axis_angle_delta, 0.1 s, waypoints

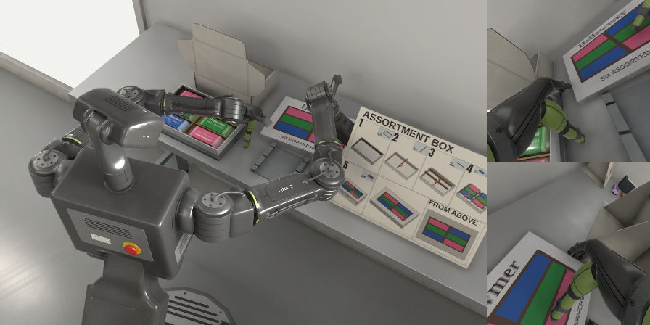R 574 -440 24, 13 11 -99, -17 -98 -13, 96, tips 13 -31 114, 22 98 126, 5 92 126, -13 98 122, -28 105 102. L 540 -154 22, 3 0 -100, -99 10 -3, 96, tips 15 12 123, 30 -103 125, 6 -107 125, -10 -41 66, -22 -39 59. Base. Camera -622 -559 1329, 60 23 -76, 32 -95 -3

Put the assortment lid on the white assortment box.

right position: 2.9 -0.3 0.0; rotation: 0.13 -0.33 -0.93 1.0; thumb: 0.0 -0.1 0.0; index: 0.0 0.0 0.0; middle: 0.0 0.4 -0.1; ring: -0.1 0.1 0.0; little: 0.0 0.0 0.0
left position: 2.3 -0.4 -0.1; rotation: -0.42 -0.87 -0.26 0.7; thumb: 0.0 0.0 0.1; index: -0.6 -0.3 -0.1; middle: 0.0 0.0 0.0; ring: 0.0 0.0 0.0; little: 0.0 0.0 0.0
base: 0.0 0.0 0.0
